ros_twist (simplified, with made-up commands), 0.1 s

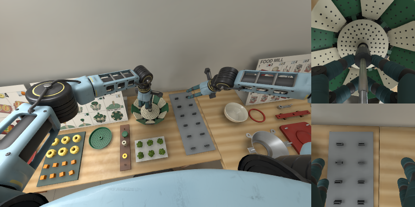R 495 -319 174, 42 2 -91, 4 -100 0, 112, tips 18 -66 131, 19 65 131, -19 65 132, -19 -65 131. L 498 -16 120, -1 -1 -100, -92 40 0, 19, tips 19 17 130, 19 -18 130, -19 -5 126, -19 6 126. Base. Head -9 57. Camera 123 -12 705, 53 -8 -84, -15 -99 0

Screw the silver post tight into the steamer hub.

right_twist: {linear: {x: 0.000, y: 0.000, z: 0.000}, angular: {x: 0.00, y: 0.00, z: 0.00}}
right_gripper: {position: 0.112}
right_thumb: {thumb_x: 0.000, thumb_y: 0.000, thumb_z: 0.000}
right_index: {index_x: 0.000, index_y: 0.000, index_z: 0.000}
right_middle: {middle_x: 0.000, middle_y: 0.000, middle_z: 0.000}
right_ring: {ring_x: 0.000, ring_y: 0.000, ring_z: 0.000}
left_twist: {linear: {x: 0.012, y: -0.015, z: 0.010}, angular: {x: -0.01, y: 0.01, z: -0.72}}
left_gripper: {position: 0.004}
left_thumb: {thumb_x: 0.000, thumb_y: 0.000, thumb_z: 0.000}
left_index: {index_x: 0.000, index_y: 0.000, index_z: 0.000}
left_middle: {middle_x: 0.000, middle_y: 0.000, middle_z: 0.000}
left_ring: {ring_x: 0.000, ring_y: 0.000, ring_z: 0.000}
cmd_vel: {linear: {x: 0.000, y: 0.000}, angular: {z: 0.00}}
head: {pan: 0.00, tilt: 0.00}
